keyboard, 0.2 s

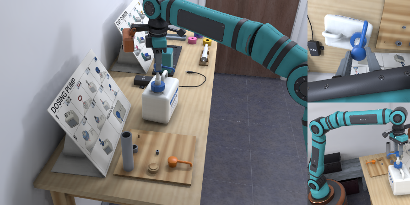R 11 569 1070, -1 100 0, 11 0 -99, 32. Camera 815, 0 57 82, 100 1 0

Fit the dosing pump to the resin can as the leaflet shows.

> f2 x10
